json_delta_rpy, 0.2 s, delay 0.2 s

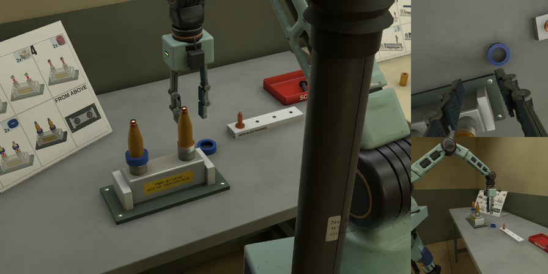R 588 152 127, 0 0 -100, 22 -98 0, 48. Base. Camera -476 335 775, 82 -17 -55, -21 -98 -2

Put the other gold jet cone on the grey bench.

{"arm": {"position": {"x": -28.2, "y": 10.3, "z": 33.6}}}
